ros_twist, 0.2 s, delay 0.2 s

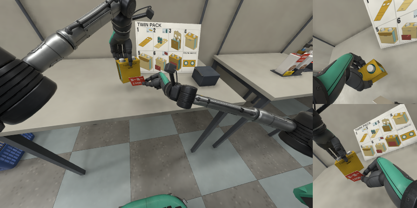R 598 -58 97, 44 79 -43, 89 -44 11, 0, tips 15 43 124, 17 52 125, 6 45 63, -10 43 56, -22 42 51. L 699 10 154, -13 -5 -99, -93 -35 14, 45, tips 16 -15 125, 21 -75 125, 4 -75 125, -12 -74 122, -28 -72 109. Base. Head -12 32. Camera 193 -18 375, 68 -17 -72, -19 -98 5

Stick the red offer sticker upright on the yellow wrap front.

right_twist: {linear: {x: 0.025, y: 0.013, z: -0.014}, angular: {x: 0.37, y: 0.04, z: -0.09}}
right_gripper: {position: 0.000}
right_thumb: {thumb_x: 0.000, thumb_y: 0.000, thumb_z: 0.000}
right_index: {index_x: 0.000, index_y: 0.000, index_z: 0.000}
right_middle: {middle_x: 0.000, middle_y: 0.000, middle_z: 0.000}
right_ring: {ring_x: 0.000, ring_y: 0.000, ring_z: 0.000}
right_little: {little_x: 0.000, little_y: 0.000, little_z: 0.000}
left_twist: {linear: {x: 0.000, y: 0.000, z: 0.000}, angular: {x: 0.00, y: 0.00, z: 0.00}}
left_gripper: {position: 0.030}
left_thumb: {thumb_x: 0.000, thumb_y: 0.000, thumb_z: 0.000}
left_index: {index_x: 0.000, index_y: 0.000, index_z: 0.000}
left_middle: {middle_x: 0.000, middle_y: 0.000, middle_z: 0.000}
left_ring: {ring_x: 0.000, ring_y: 0.000, ring_z: 0.000}
left_little: {little_x: 0.000, little_y: 0.000, little_z: 0.000}
cmd_vel: {linear: {x: 0.000, y: 0.000}, angular: {z: 0.00}}
head: {pan: 0.00, tilt: 0.00}
